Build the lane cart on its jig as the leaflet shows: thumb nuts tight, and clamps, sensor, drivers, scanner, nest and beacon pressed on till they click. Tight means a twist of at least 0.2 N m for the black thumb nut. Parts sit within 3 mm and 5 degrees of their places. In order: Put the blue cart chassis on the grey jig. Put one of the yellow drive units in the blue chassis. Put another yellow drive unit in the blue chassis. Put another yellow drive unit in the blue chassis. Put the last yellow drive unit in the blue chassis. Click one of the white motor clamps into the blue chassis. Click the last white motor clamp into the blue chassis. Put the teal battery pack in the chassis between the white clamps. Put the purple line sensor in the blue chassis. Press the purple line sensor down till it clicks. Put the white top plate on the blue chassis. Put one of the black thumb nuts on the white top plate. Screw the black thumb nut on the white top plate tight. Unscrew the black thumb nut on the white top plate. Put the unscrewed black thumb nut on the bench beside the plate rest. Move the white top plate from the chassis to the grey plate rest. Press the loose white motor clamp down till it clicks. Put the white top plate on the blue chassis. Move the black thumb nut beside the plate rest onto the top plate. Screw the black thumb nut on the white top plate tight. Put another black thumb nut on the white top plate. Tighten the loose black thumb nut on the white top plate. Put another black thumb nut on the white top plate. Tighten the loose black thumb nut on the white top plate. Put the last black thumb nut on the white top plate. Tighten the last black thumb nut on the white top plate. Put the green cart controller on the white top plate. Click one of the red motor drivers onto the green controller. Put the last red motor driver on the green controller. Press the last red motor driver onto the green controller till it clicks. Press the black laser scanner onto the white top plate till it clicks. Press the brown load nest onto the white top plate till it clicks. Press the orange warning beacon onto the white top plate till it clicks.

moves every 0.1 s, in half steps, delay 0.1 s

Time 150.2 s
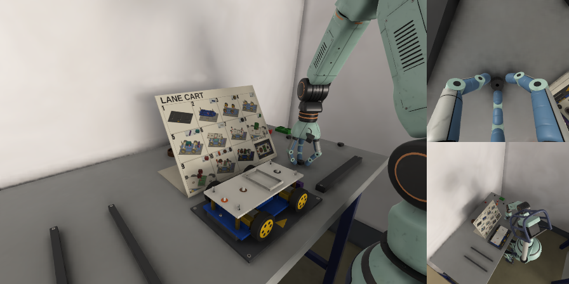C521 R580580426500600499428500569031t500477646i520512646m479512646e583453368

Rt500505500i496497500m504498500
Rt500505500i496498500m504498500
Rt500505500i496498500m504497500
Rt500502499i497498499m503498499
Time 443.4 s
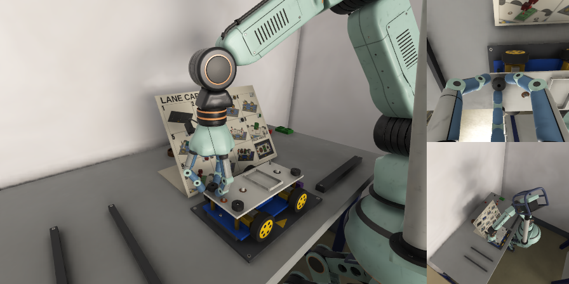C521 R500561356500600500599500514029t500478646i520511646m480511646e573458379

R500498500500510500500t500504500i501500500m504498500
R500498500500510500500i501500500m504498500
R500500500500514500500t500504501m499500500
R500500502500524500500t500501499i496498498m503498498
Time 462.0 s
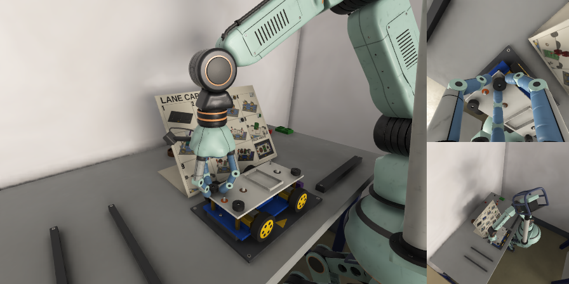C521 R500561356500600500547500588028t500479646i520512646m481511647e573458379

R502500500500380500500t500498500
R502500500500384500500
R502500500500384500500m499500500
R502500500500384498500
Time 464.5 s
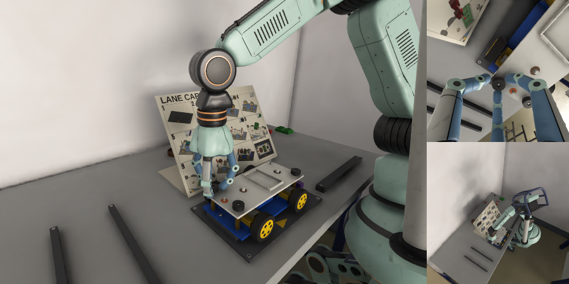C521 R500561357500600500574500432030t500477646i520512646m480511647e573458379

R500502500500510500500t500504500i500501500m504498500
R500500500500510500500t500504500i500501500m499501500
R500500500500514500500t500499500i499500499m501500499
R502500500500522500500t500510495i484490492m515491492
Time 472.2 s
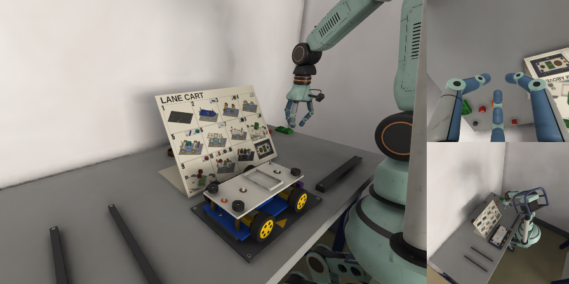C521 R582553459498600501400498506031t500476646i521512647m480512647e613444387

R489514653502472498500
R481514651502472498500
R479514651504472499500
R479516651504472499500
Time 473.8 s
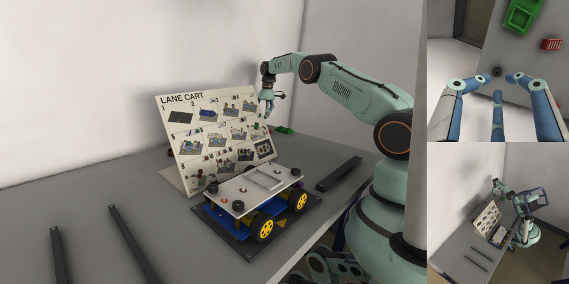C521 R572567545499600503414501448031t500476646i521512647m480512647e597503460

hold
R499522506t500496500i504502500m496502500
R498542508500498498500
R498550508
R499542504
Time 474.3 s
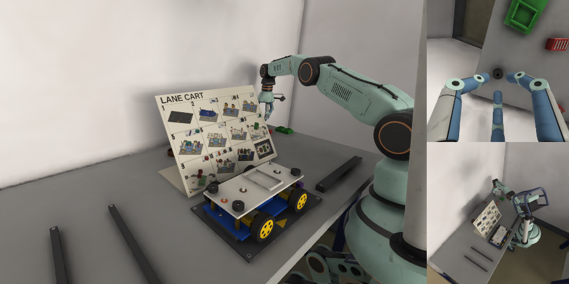C521 R572572546499600503415501448037t500474646i523513647m477513647e596506461

R500532500t500499500
R500520500
hold
R500504500
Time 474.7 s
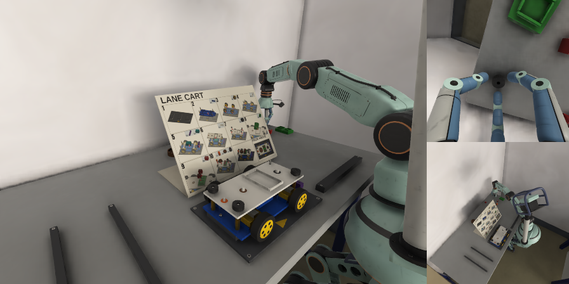C521 R572579547500600503415501448040t500472647i524514647m476514647e596508461

R500500500
hold
Rt500505500i495497500m505497500
hold
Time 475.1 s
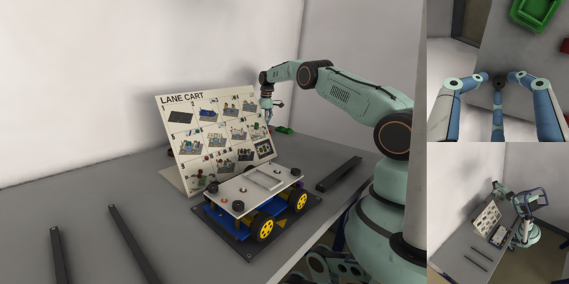C521 R572579547500600503415501448040t500472647i524514647m476514647e596508461

Rt500505500i495497500m505497500
Rt500505500i495497500m505497500
Rt500505500i495497500m505497500
Rt500505500i495497500m505497500
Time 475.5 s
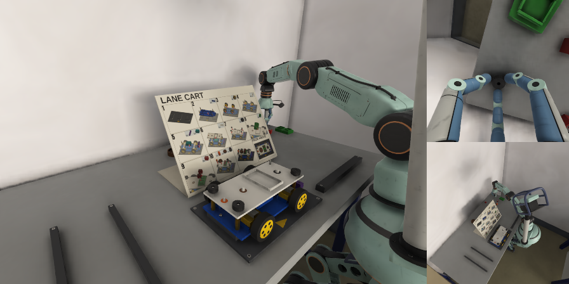C521 R572579547500600503415501448027t500478647i519511647m481511647e596508461

Rt500505500i495497499m506497499
Rt500502499i496498498m504498498
Rt500506497i491495495m509495495
Rt500510495i486492492m514492492
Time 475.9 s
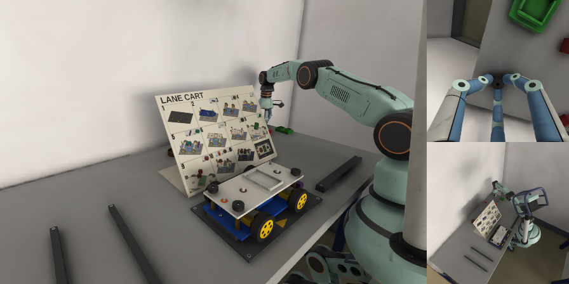C521 R572579547500600503415501448021t500481647i516509647m485509647e596508461

R500498498500498500500t500511495i486492492m514492492
R500478490500492500500
R499456477500482500500
R497448444500470500500
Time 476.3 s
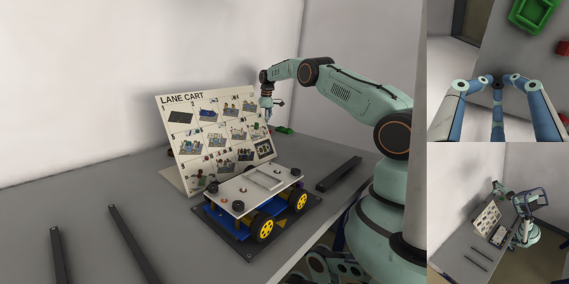C521 R572576545499600504417501444019t500482646i515509646m485508646e596506460

R498452412498460498500
R498454389498454498500
R498456379498452498500
R499458377498452498500
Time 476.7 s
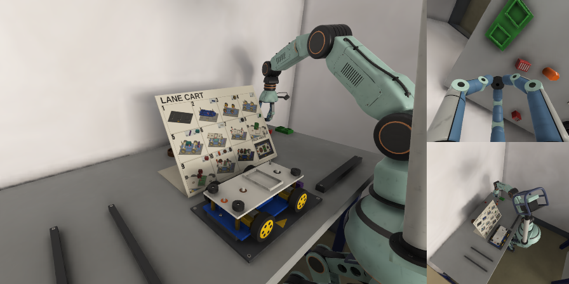C521 R571565522499600504442502419019t500482646i515508646m485508646e596475441

R498458379498452498500
R497458377496452497500
R494462380496452497500
R489468382496452497500
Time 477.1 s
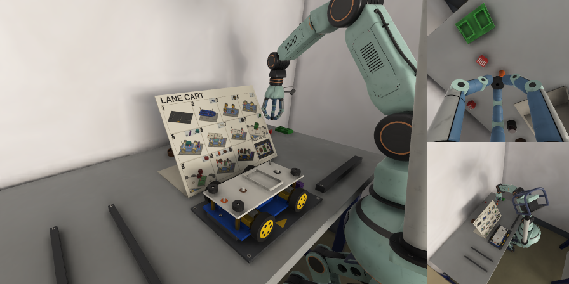C521 R571557499500600504470503405019t500482646i515508646m485508646e599461425

R484474376496452499500
R476480377496452499500
R470488378496452497500
R465494381496452497500
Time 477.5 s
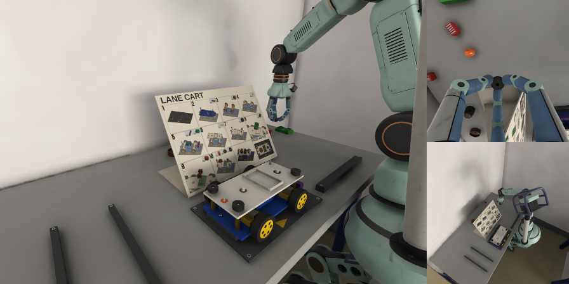C521 R567552472500600503506503400019t500482646i515508646m485508646e604450405

R462498378496452499500
R460498377496452499500
R459498379498452500500
R459500379496452499500
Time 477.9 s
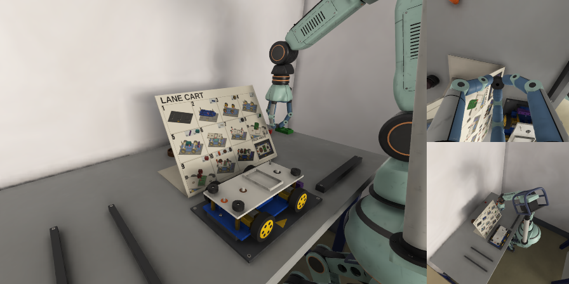C521 R559552445501600502541502409019t500482646i515508646m485508646e610445392

R460500377496450499500
R461500380496452501500
R460500377496452501500
R459500379496452499500
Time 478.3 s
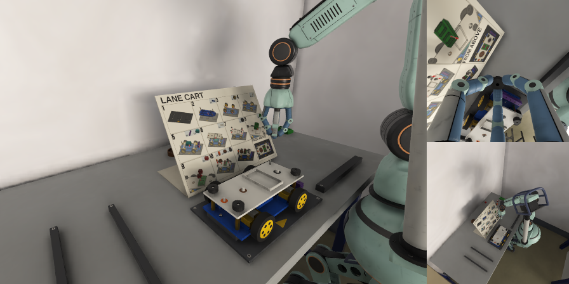C521 R551552419500600502572501430019t500482646i515508646m485508646e617444387

R460500384496454499500
R464502397496460501500
R472506417496468501500
R480510447496478499500
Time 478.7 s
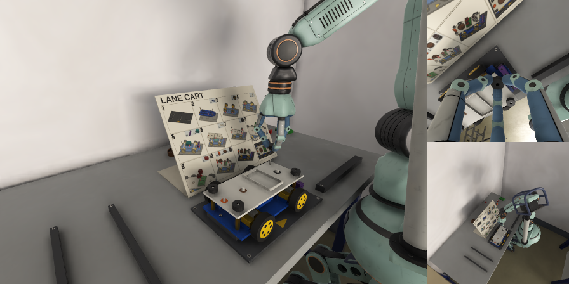C521 R543553393500600501591500459019t500482646i515508646m485508646e617444389

R487512473498486500500
R494508491
R498504498498498502500t500511494i487493493m512492493
R498500500
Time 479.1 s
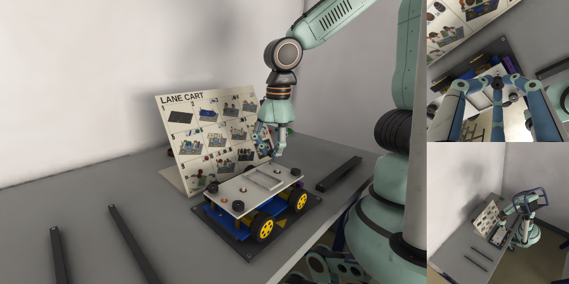C521 R542555390501600501594500465019t500482646i515508646m485508646e614445390

hold
hold
R500500500
hold
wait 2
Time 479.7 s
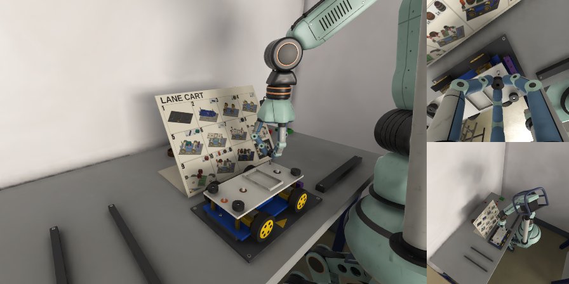C521 R542555390500600500594500465019t500482646i515509646m485508646e614445390

R500502500500496500500
R499506504500488500500
R501508506500484500500t500510496i488491494m513492493
R501510504500482500500
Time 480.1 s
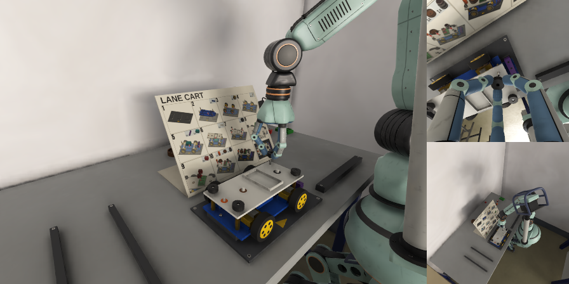C521 R542555390500600500596500471019t500482646i515509646m485508646e614445390

R501510504500480500500
R501508504500486500500
R500504502500494500500
R500506500
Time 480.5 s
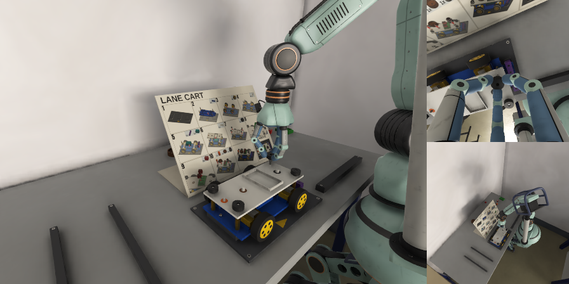C521 R542557391500600500598500482019t500482646i516508647m485508646e613445390

R500508500
R500510500t500511495i487493493m513493493
R500512500
R500512500
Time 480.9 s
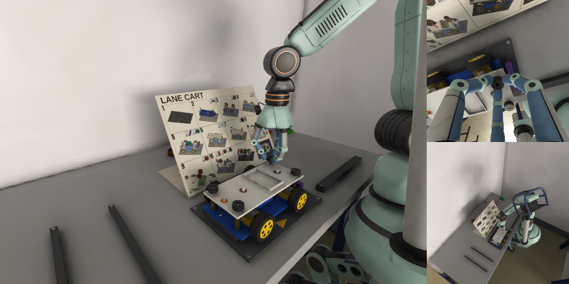C521 R542559391500600500598500482019t500482646i515508647m485508646e612445390

R500510500
hold
R500500500
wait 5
R500500500500508500500
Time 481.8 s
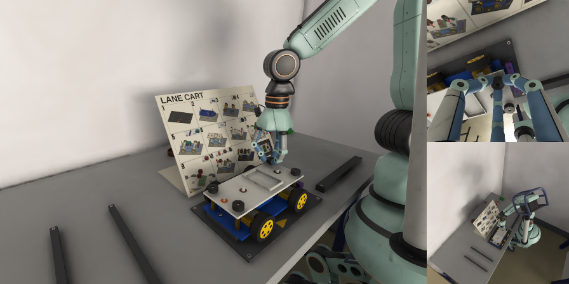C521 R542560391500600500598500482019t500482646i515508647m485508646e611445390

R500500500500546500500t500512494i484491491m514490492
R500502500500588500500
R500502500500608500500
R500500500500612500500
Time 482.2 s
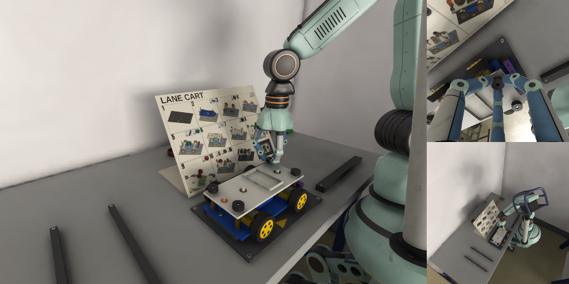C521 R542560391500600500587500451019t500482646i515508646m486508646e611445390

R500500500502610500500
R500502500502610500500
R500502500500612500500
R500500500500610500500
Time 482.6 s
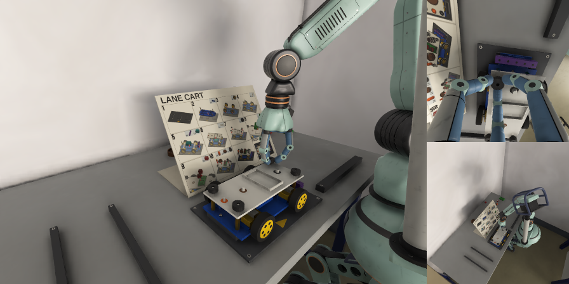C521 R542560391500600501520501402019t500482646i515508646m485508646e611445390

R500500500500612500500
R500502500500610500500
R500502500500612500500
R502500500500610500500
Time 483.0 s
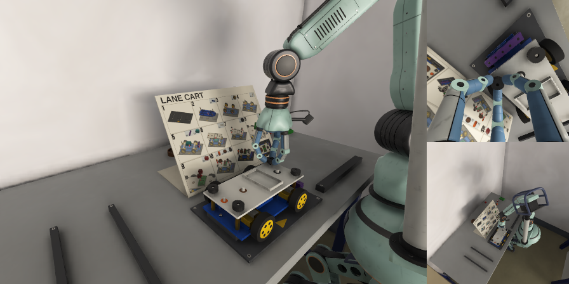C521 R542561391500600501440500420019t500482646i515508646m485508646e611445390

R502500500500612500500
R500502500500610500500
R500502500500612500500
R500500500500614502500
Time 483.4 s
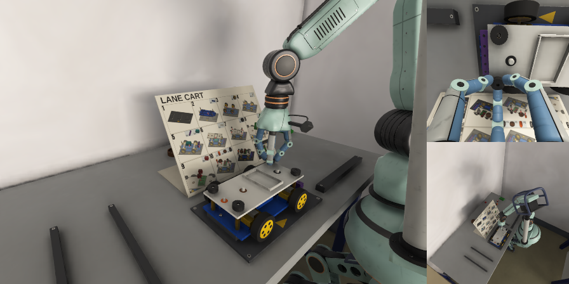C521 R542561391500600500400500501019t500482646i515508646m485508646e610445390

R500500498500614502500
R500502498500610500500
R500502500500610500500
R500500500500612500500
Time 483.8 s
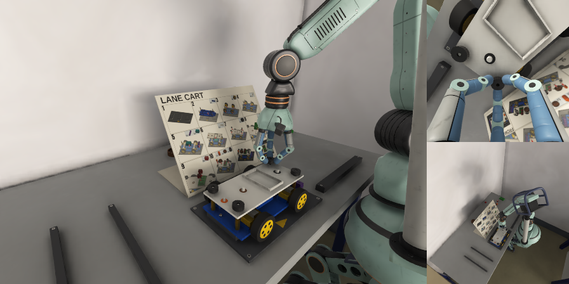C521 R542561391500600500427500569019t500482646i515509646m485508646e610445390

R500500498500610500500
R500502498500610500500
R500502500500612500500
R500502500500610500500
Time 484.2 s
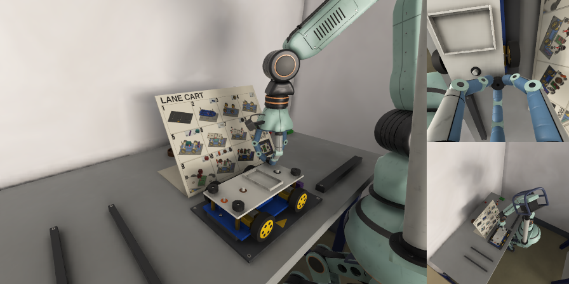C521 R542561391500600500513500599019t500482645i515509646m485508646e610445390

R500502498502612500500
R500502498502612500500
R500502500500610502500
R500502500500606502500
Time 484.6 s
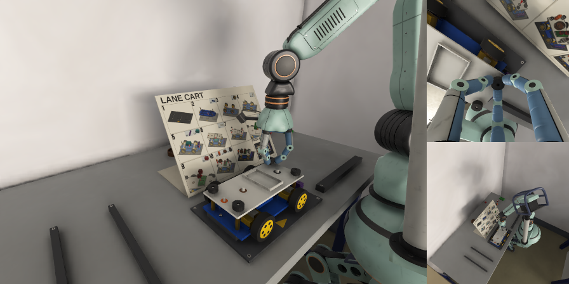C521 R542561391500600500576499565019t500482645i515508646m485508646e610445390

R500500500500566500500
hold
hold
hold
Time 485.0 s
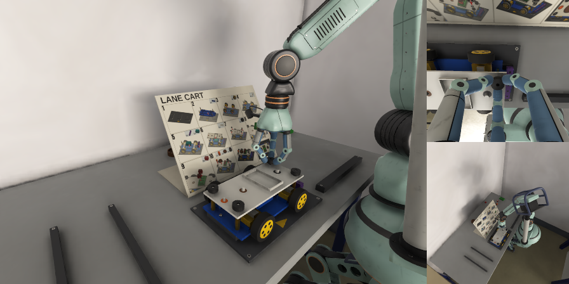C521 R542561391500600500598500519019t500482646i515508646m485508646e611445390

R500502500500496500500t500506498i491496496m508495496
R498502500500492500500t500501500i499500500m501500500
R498502500500488500500t500498500i502501500m498501500
R498502500500476500500t500496500i504501500m497502500
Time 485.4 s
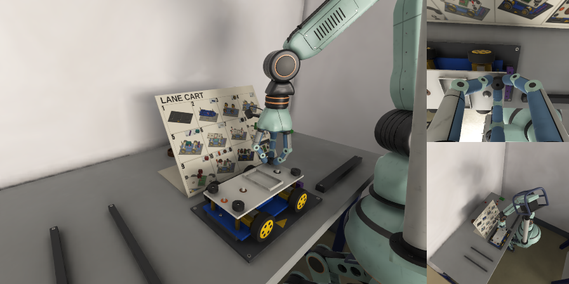C521 R542561391500600500597500524021t500482646i516510647m484509647e610445390

R500502500500440500500t500496500i503501500m497502500
R500500500500404500500t500498500m498501500
R500500498500386500500i502501500m497502500
R500500498500382500500t500499500i502501500
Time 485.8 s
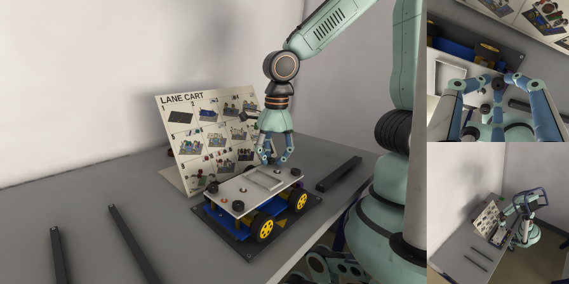C521 R542561391500600500579500562027t500478646i519511647m481511647e610445390

R500500498500384500500
R500500500500382500500
R502502500500384500500
R502502500498382500500t500499501
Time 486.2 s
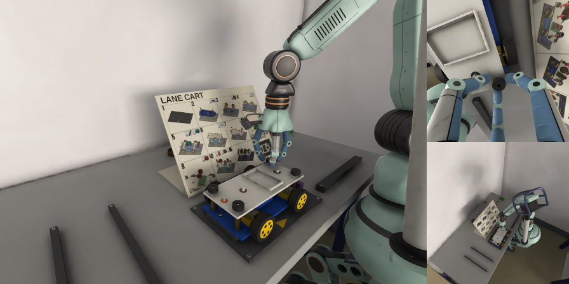C521 R542561391500600501502499600031t500477646i521511647m479512647e610445390

R502500500498384500500
R502500502500384500500
R502500502500382500500
R500500502500384500500
